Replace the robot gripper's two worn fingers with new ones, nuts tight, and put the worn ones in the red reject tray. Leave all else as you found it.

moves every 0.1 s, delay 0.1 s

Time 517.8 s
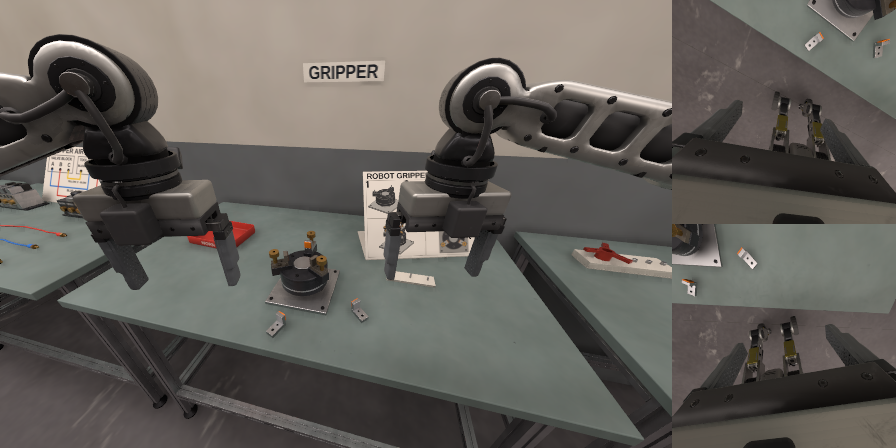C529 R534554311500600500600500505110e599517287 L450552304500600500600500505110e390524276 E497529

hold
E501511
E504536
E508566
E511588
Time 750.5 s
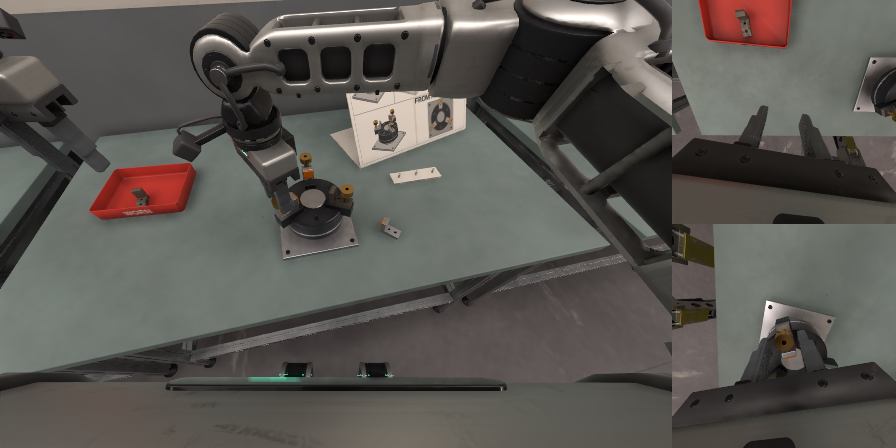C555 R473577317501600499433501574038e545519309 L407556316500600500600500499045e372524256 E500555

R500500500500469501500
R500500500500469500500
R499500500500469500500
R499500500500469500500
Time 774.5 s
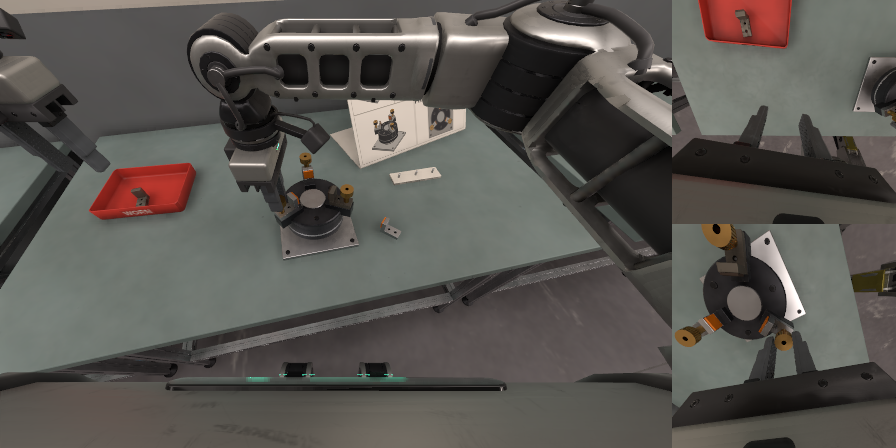C555 R473577317501600500494500400024e544522309 L407556316500600500600500499045e372524256 E500555

R500500500500507500500
R500500500500505500500
R500500500500505500500
R500500500500505500500
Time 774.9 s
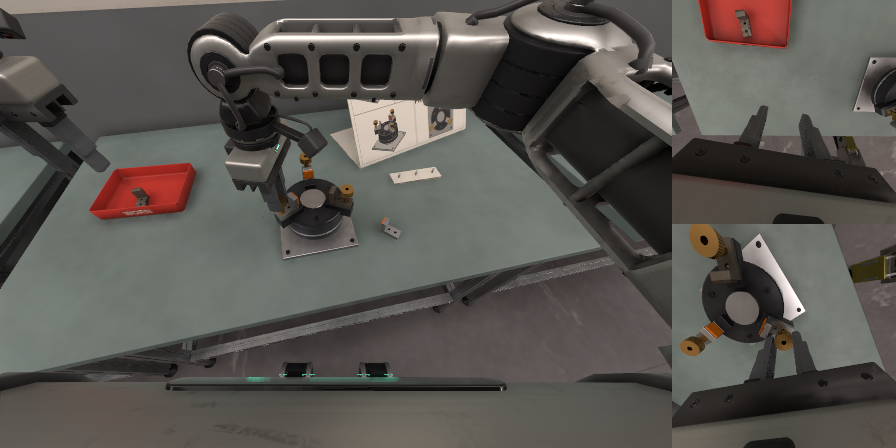C555 R473577317501600500484500401023e544522309 L407556316500600500600500499045e372524256 E500555

R500500500500504500500
R500500500500504500500
R500500500500504500500
R500500500500505500500
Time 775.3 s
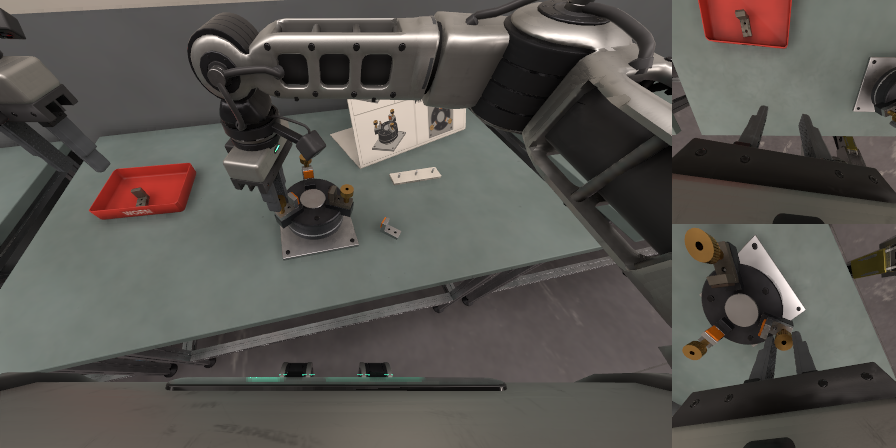C555 R473577317501600500479500402023e544522309 L407556316500600500600500499045e372524256 E500555

R500500500500505500500
R500500500500504500500
R500500500500504500500
R500500500500505500500
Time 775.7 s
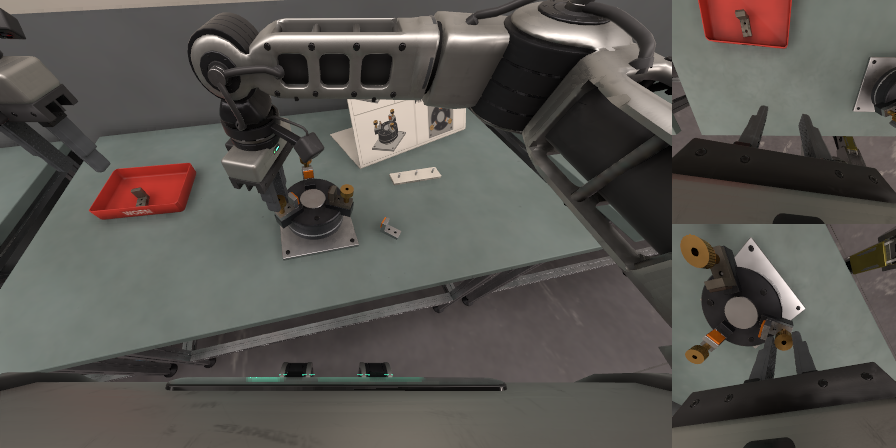C555 R473577317501600500473500404023e544522309 L407556316500600500600500499045e372524256 E500555

R500500500500505500500
R500500500500504500500
R500500500500504500500
R500500500500505500500
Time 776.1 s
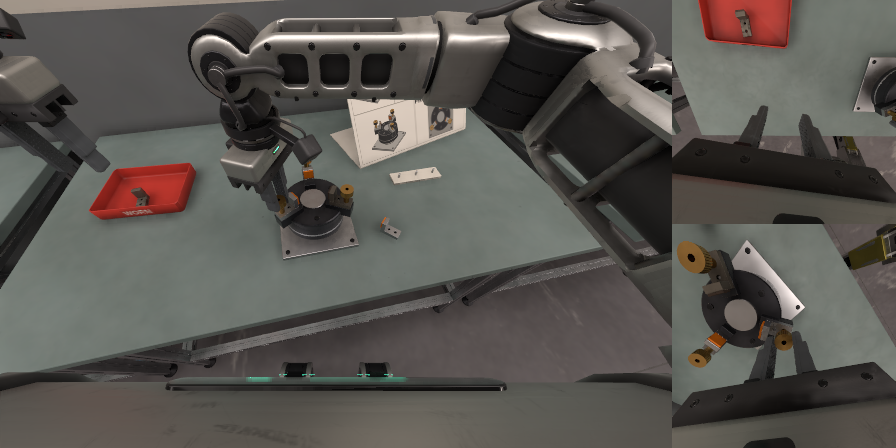C555 R473577317501600500468500405023e544522309 L407556316500600500600500499045e372524256 E500555

R500500500500505500500
R500500500500506500500
R500500500500509500500
R500500500500511500500
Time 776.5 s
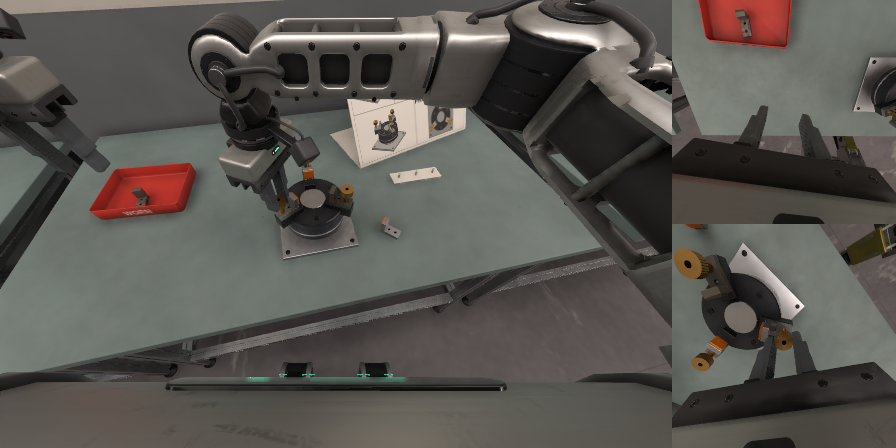C555 R473577317501600499462500407023e545522309 L407556316500600500600500499045e372524256 E500555

R500500500500511500500
R500500500500512500500
R500500500500512500500
R500500500500512500500
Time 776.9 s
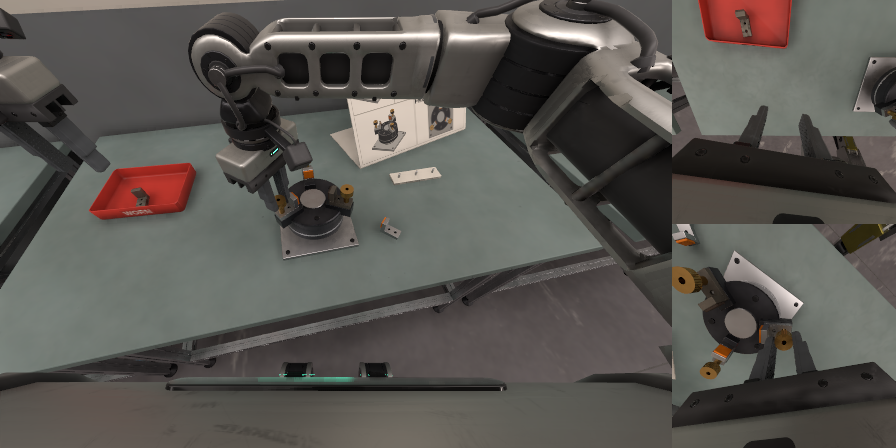C555 R473577317501600499448500414023e545522309 L407556316500600500600500499045e372524256 E500555

R500500500500512500500
R500500500500512500500
R500500500500510500500
hold
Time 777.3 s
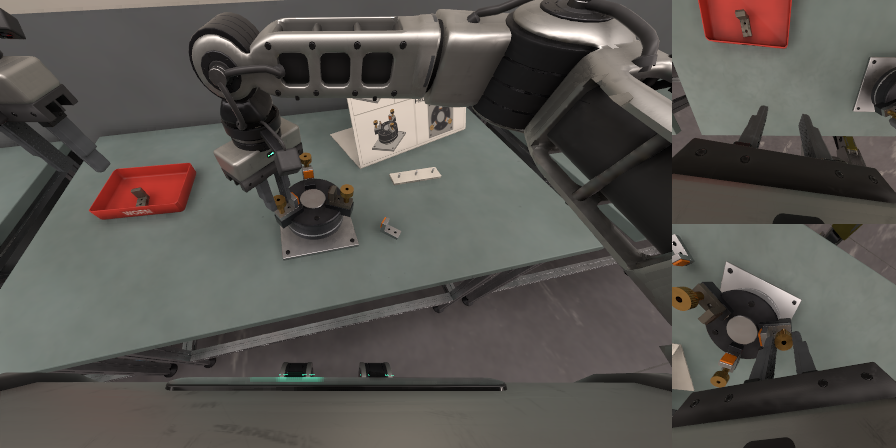C555 R473577317501600499435500424023e545521309 L407556316500600500600500499045e372524256 E500555

hold
R500500500500502500500
R500500500500514499500
R500500500500527499500
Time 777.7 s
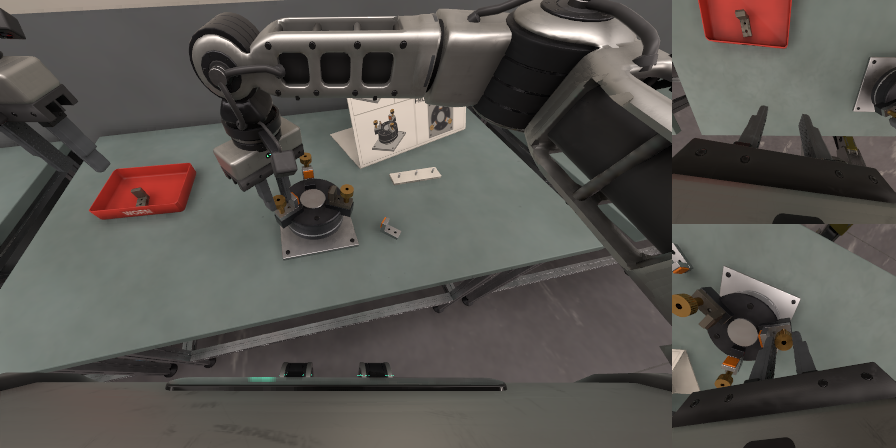C555 R473577317501600499432500427023e545521309 L407556316500600500600500499045e372524256 E500555

R500500500500534500500
R500500500500536500500
R500500500500536500500
R500500500500536499500
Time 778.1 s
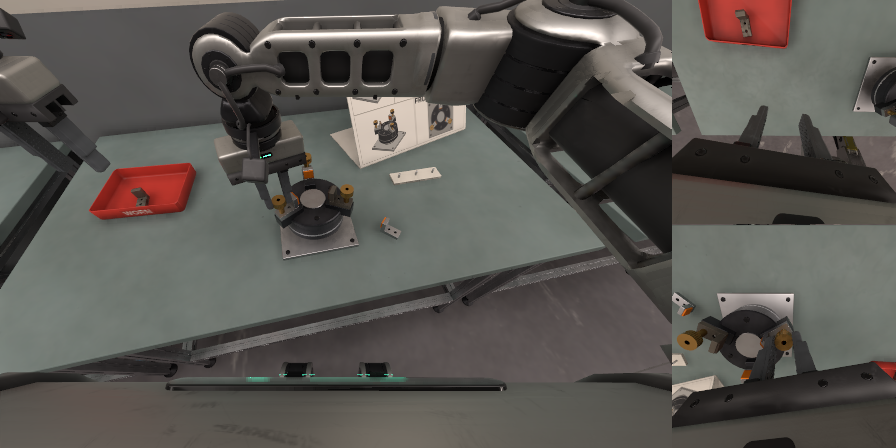C555 R473577317501600499407500463024e545521309 L407556316500600500600500499045e372524256 E500555

R500500500500536499500
R500500500500537500500
R500500500500537500500
R500500500500536499500
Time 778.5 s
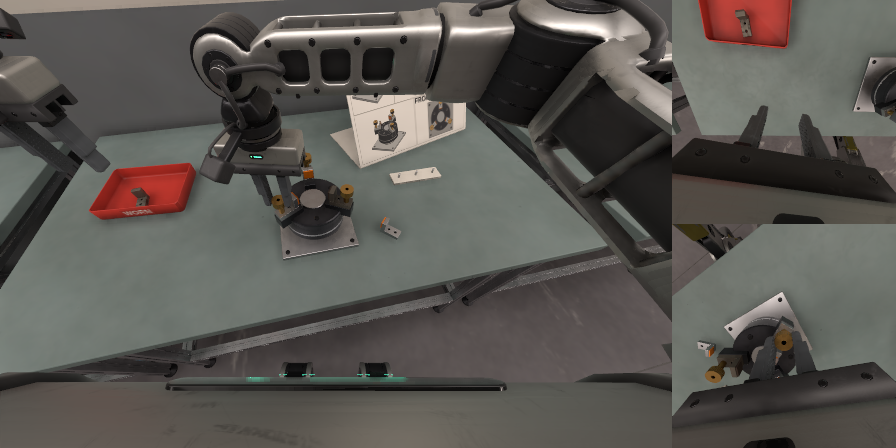C555 R473577317500600498401501514024e545520309 L407556316500600500600500499045e372524256 E500555

R500500500500536499500
R500500500500536500500
R500500500500536500500
R500500500500536499500
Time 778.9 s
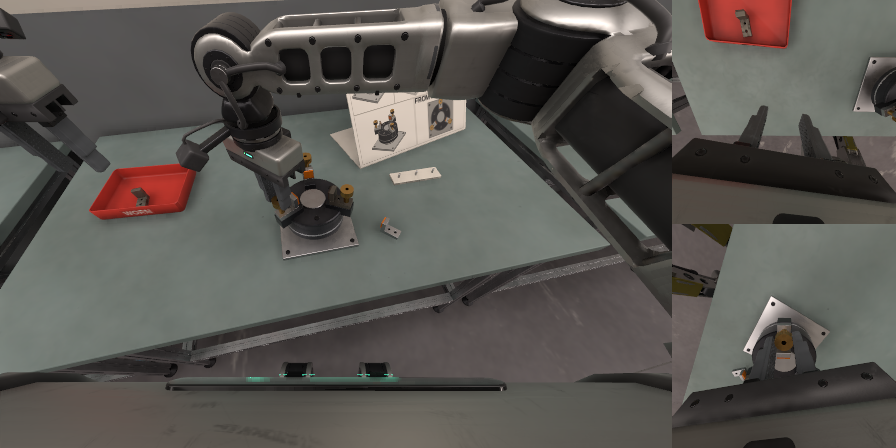C555 R473577317500600498421501561024e545519309 L407556316500600500600500499045e372524256 E500555

R500500501500535499500
R500500500500523500500
R500500500500510500500
hold
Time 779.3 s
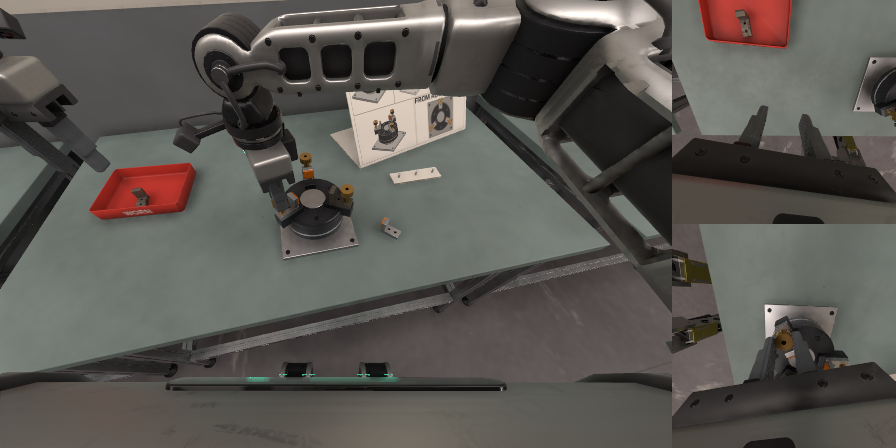C555 R473577318500600498455501589024e545518309 L407556316500600500600500499045e372524256 E500555

hold
R500500500500500500514
hold
hold
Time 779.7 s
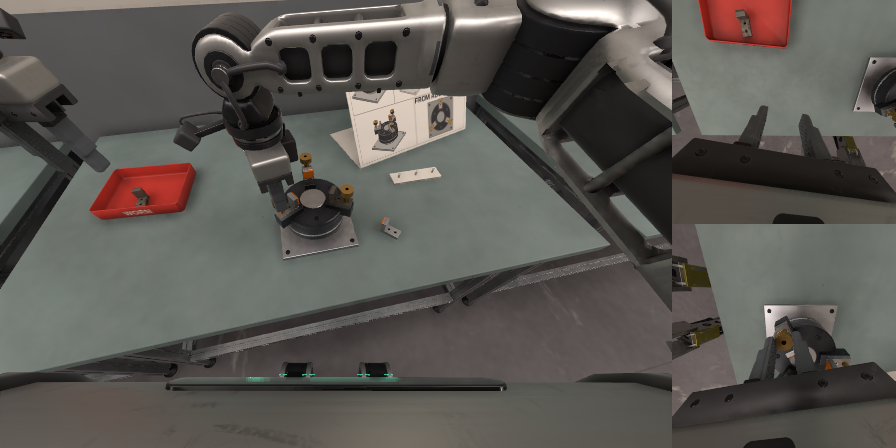C555 R473577318500600499457501590026e545518309 L407556316500600500600500499045e372524256 E500555

hold
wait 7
R500500500500494500500
R500500500500482500500
R500500500500473500500
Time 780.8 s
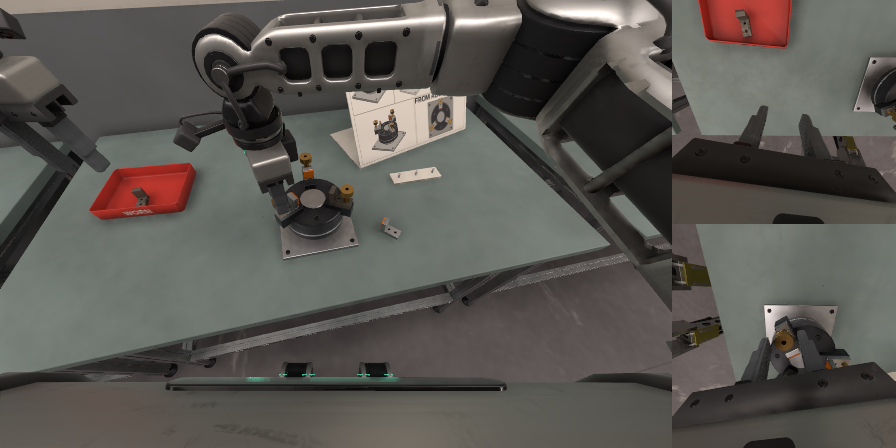C555 R473577318500600499454501589038e545518309 L407556316500600500600500499045e372524256 E500555

R500500500500469500500
R500500500500469500500
R500500500500469501500
R500500500500469501500
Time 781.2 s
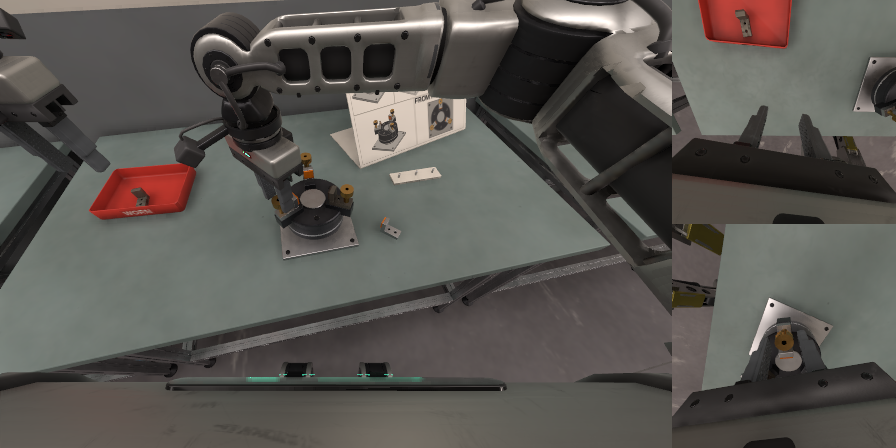C555 R473577317501600498421501562038e545519309 L407556316500600500600500499045e372524256 E500555

R500500500500469500500
R500500500500469500500
R499500499500469500500
R500500500500469500500
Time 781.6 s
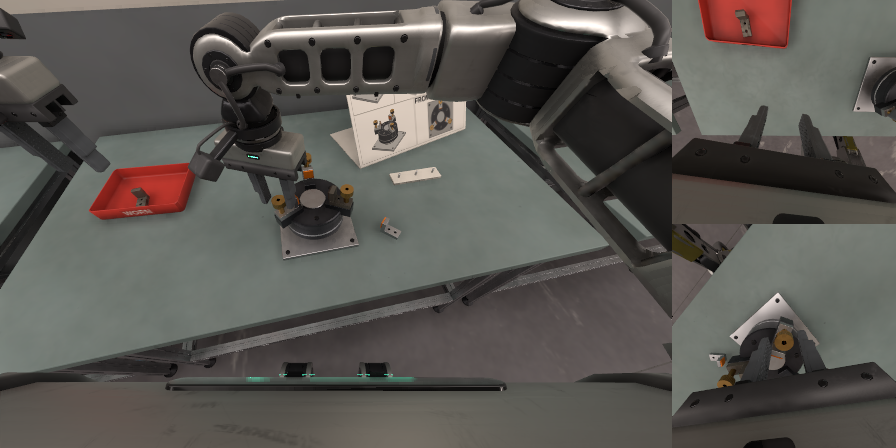C555 R473577317501600499402501520038e545520309 L407556315500600500600500499045e372524256 E500555

R500500500500469500500
R500500500500469501500
R500500500500469501500
R500500500500469500500
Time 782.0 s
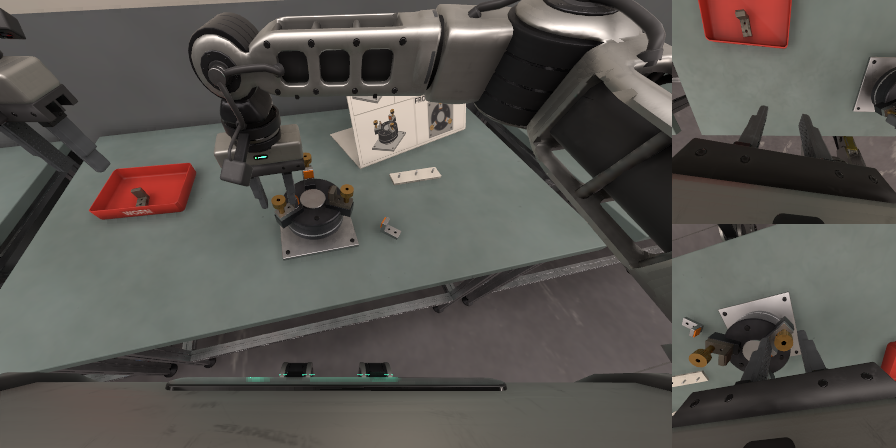C555 R473577317500600499405500468038e545521309 L407556316500600500600500499045e372524256 E500555

R500500500500469500500
R500500500499469500500
R501500501500469500500
R500500500500468500500
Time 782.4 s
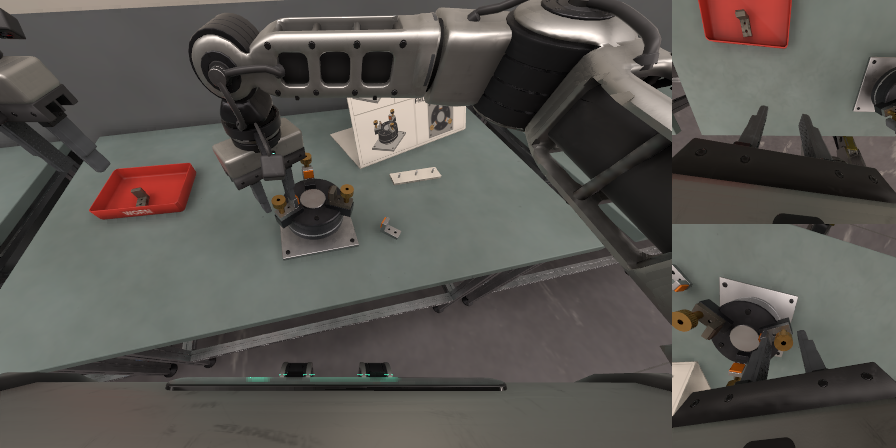C555 R473577317501600499425500433038e545521309 L407556316500600500600500499045e372524256 E500555

R500500500500468500500
R500500500500469501500
R500500500500469501500
R500500500500469500500
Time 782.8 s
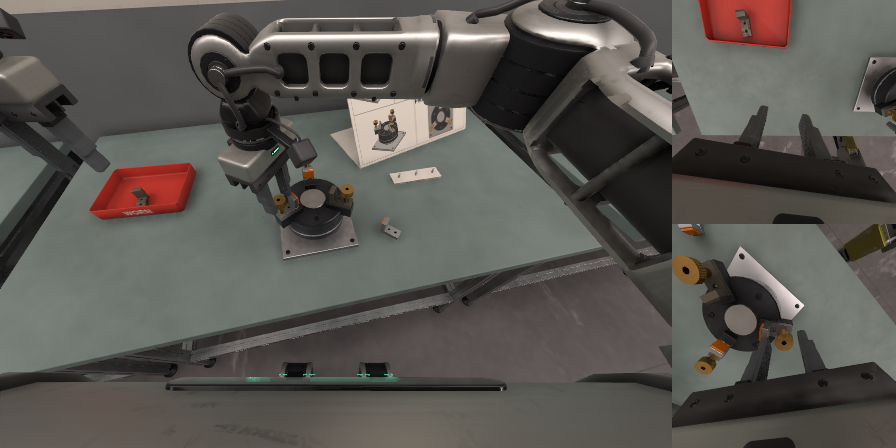C555 R473577317501600499469500405038e545522310 L407556316500600500600500499045e372524256 E500555

R500500500500469500500
R500500500500469500500
R500500500500469500500
R499500500499469500500
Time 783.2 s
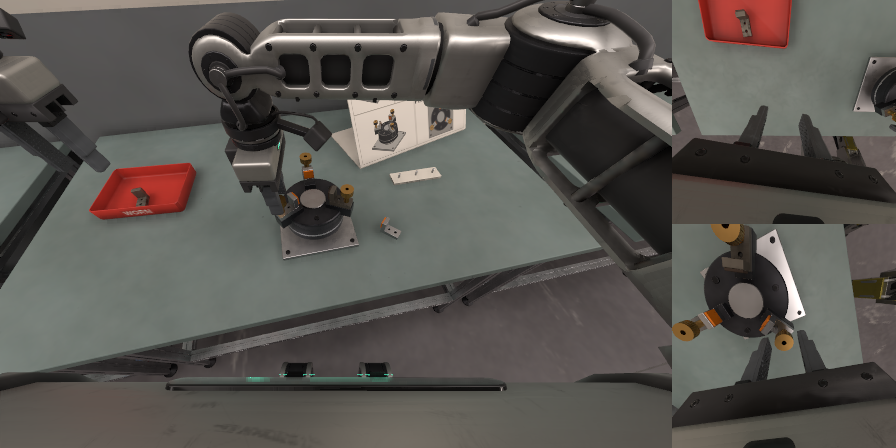C555 R474577317501600500509500400038e545522310 L407556316500600500600500499045e372524256 E500555

R499500500499475500500
R500500500500487500500
hold
hold
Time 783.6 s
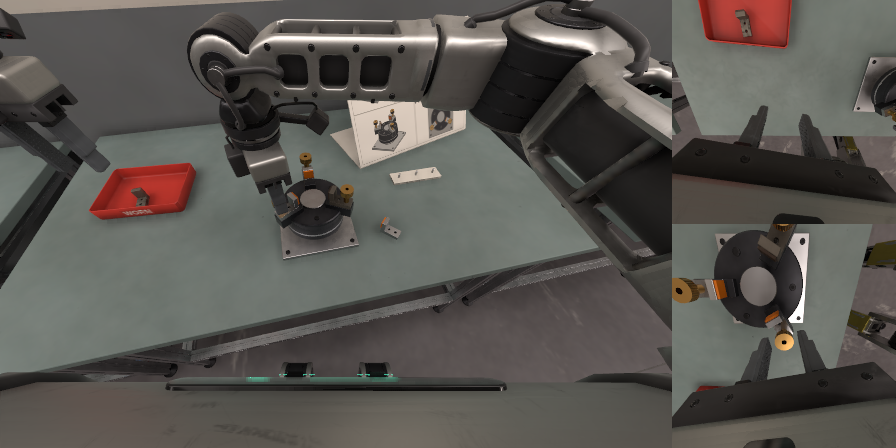C555 R473577317501600500543499410038e544523310 L407556316500600500600500499045e372524256 E500555

hold
hold
R501500500
hold
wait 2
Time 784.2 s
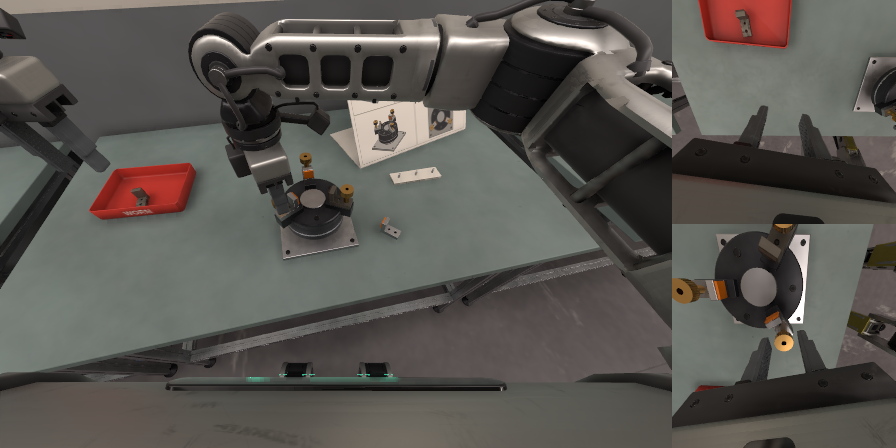C555 R474577317501600500543499410038e545522310 L407556316500600500600500499045e372524256 E500555

R500500500500500500496
hold
R500500500500500500496
hold
R500500500500500500496
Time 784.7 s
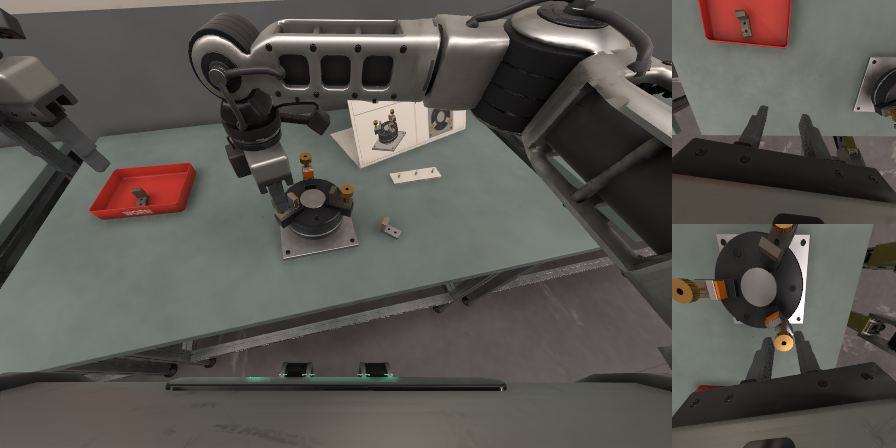C555 R474577317501600500543499410029e545522310 L407556316500600500600500499045e372524256 E500555

hold
R500500500500500500496
hold
R500500500500500500496
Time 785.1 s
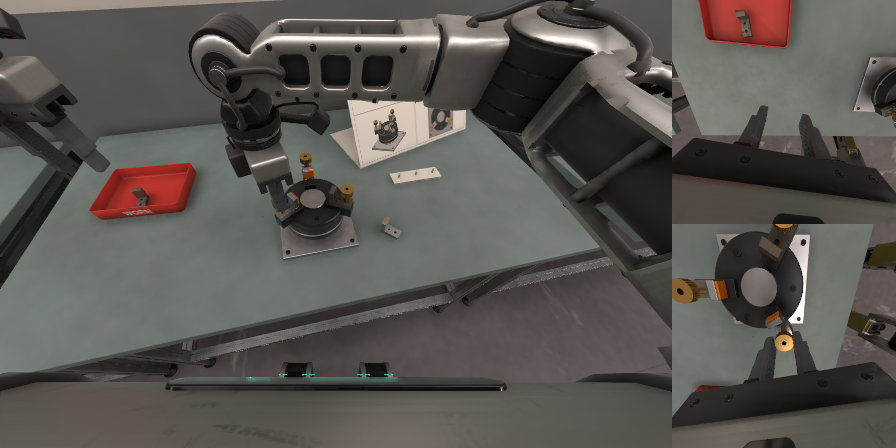C555 R474577317501600500543499410024e545522310 L407556316500600500600500499045e372524256 E500555

hold
R500500500500500500496
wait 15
R500500500500507500500
R500500499500523500500
R500500499500536500500
R500500500500540500500
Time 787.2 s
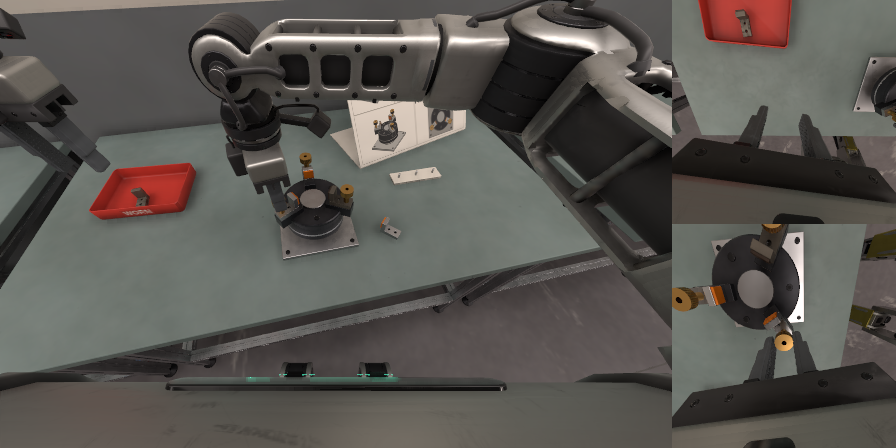C555 R473577317501600500529500404025e545522310 L407556316500600500600500499045e372524256 E500555

R500500500500541499500
R500500500500541499500
R500501500500540500500
R500501499500541500500
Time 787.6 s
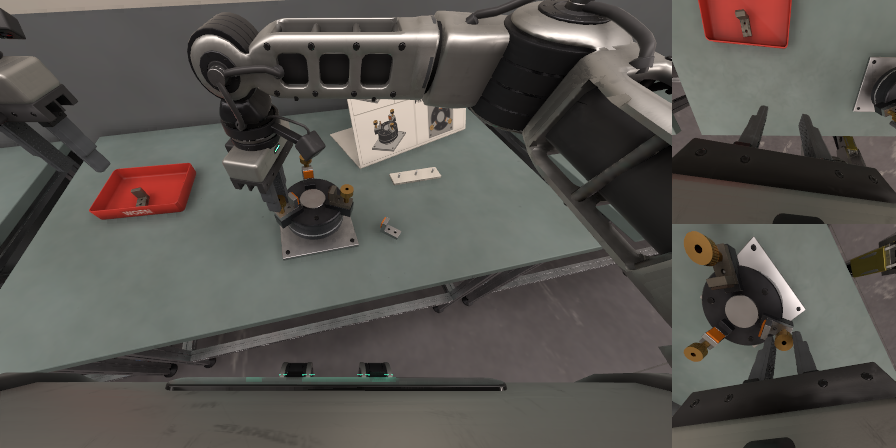C555 R473577317501600500470500405025e544522310 L407556316500600500600500499045e372524256 E500555

R500500499500541500500
R500500500500486500500
hold
hold
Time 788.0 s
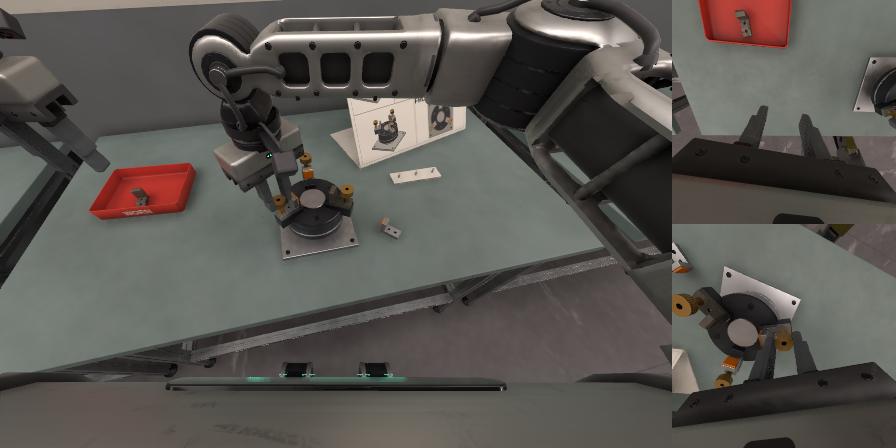C555 R473577317501600499443500418024e545521309 L407556315500600500600500499045e372524256 E500555

hold
hold
R500500500500500500515
R500500500500500500513
hold
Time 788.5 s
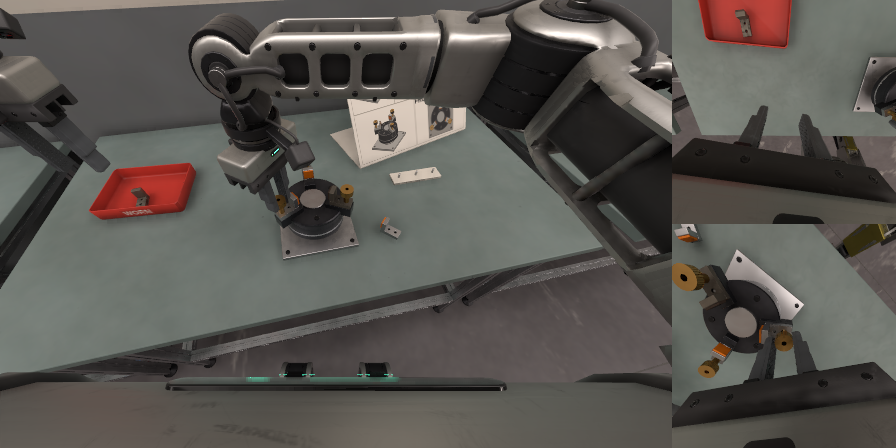C555 R474577317501600500454500411026e545521310 L407556316500600500600500499045e372524256 E500555

hold
hold
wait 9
R500500500500494500500
R500500500500482500500
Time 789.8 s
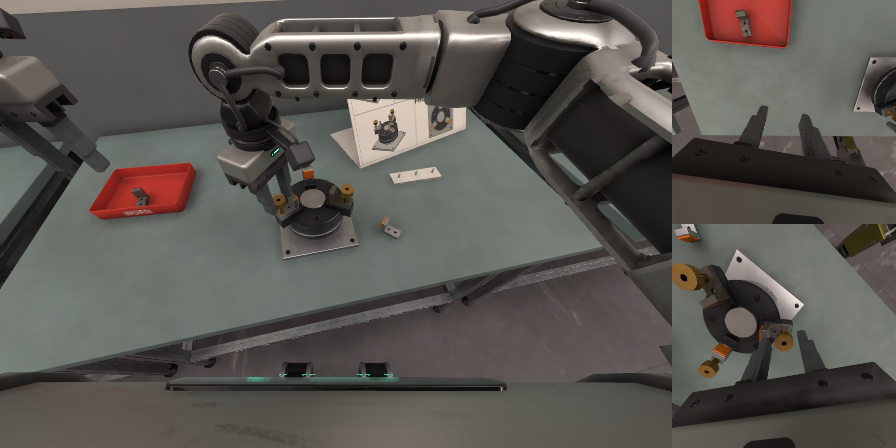C555 R474577317501600500454500411037e545521310 L407556316500600500600500499045e372524256 E500555

R500500500500473500500
R499500501500469500500
R499500501500469500500
R500500500500469501500
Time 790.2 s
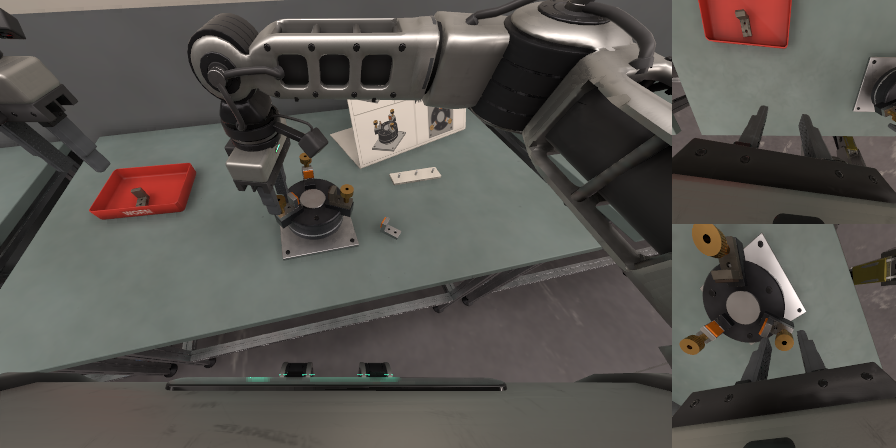C555 R473577318501600500492500400037e544522310 L407556316500600500600500499045e372524256 E500555

R500500500500475501500
R500500500500487500500
hold
hold
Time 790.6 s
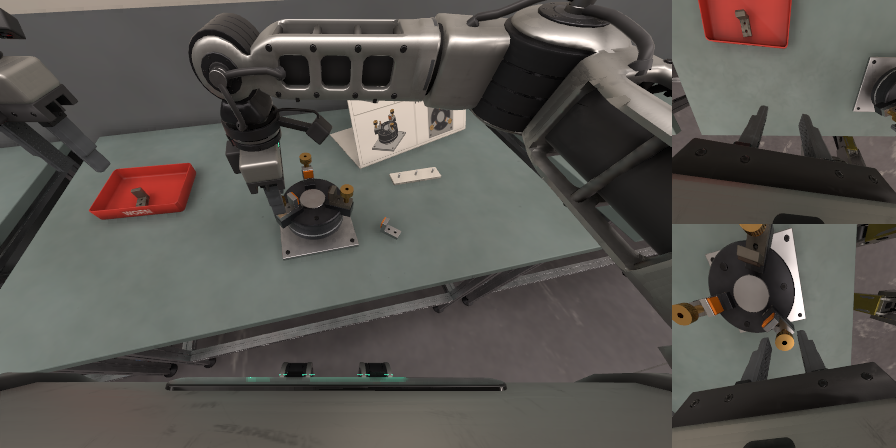C555 R473577317501600500521500402037e545522310 L407556316500600500600500499045e372524256 E500555

R500500501
hold
hold
hold
R500500500500500500463
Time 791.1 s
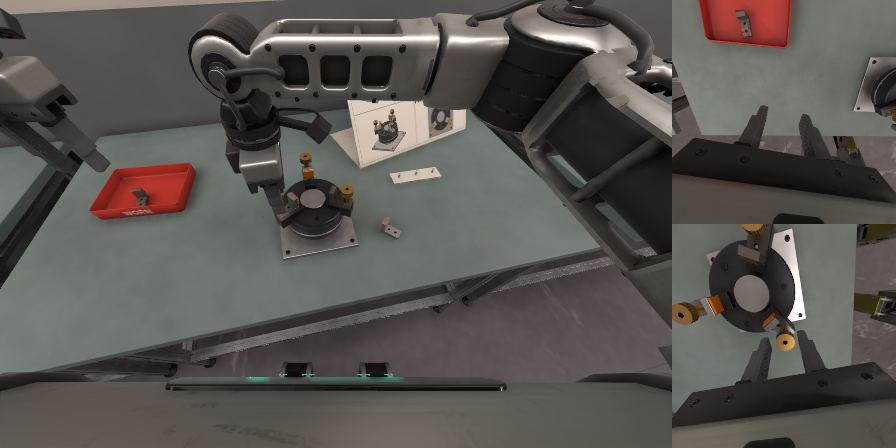C555 R473577318501600500521500402037e545522310 L407556316500600500600500499045e372524256 E500555

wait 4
R500500501
hold
hold
hold
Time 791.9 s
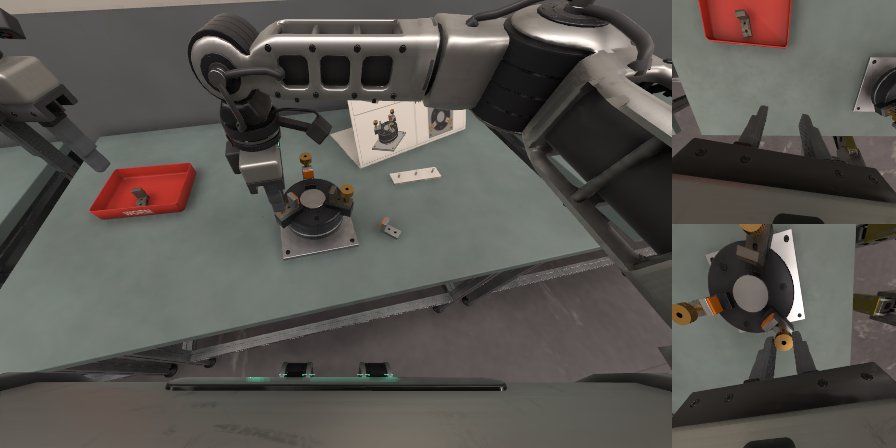C555 R473577317501600500521500402024e545522310 L407556316500600500600500499045e372524256 E500555

R500500500
hold
hold
hold
hold
R500500500500500500500
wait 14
R500500500500502500500
R500500500500506500500
R500500500500510500500
R500500500500511500500
R500500500500509500500
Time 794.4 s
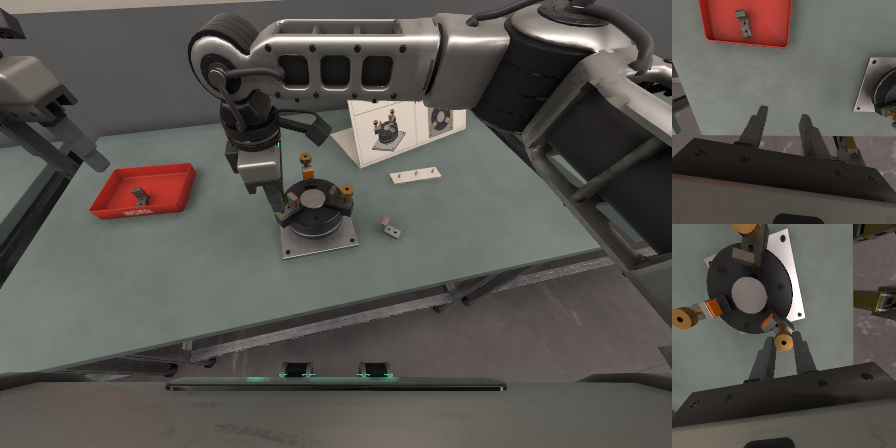C555 R473577317501600500515500401024e545522310 L407556316500600500600500499045e372524256 E500555

R500500500500506500500
R500500500500505500500
R500500500500504500500
R500500500500504500500
